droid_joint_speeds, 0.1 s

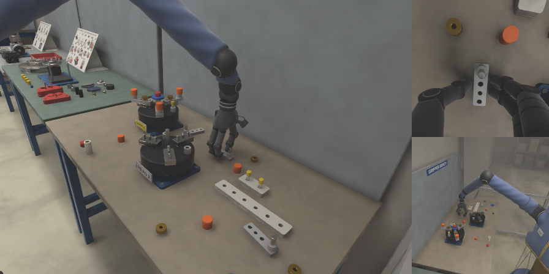R joints 124 18 131 89 38 33 1, 685 -773 25, 1 0 -100, -93 37 0, 35, tips 0 -29 177, 15 28 178, -15 28 178. Torso joints 574. Base. Camera -134 -968 540, 83 27 -48, 34 -94 5

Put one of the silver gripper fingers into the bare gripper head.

[-0.01, 0.00, 0.00, 0.00, 0.00, -0.01, 0.00, 0.82, 0.000, 0.016, 0.000, 0.000, -0.015, 0.000, 0.000, -0.015, 0.000, 0.000, 0.000, 0.000, 0.00]
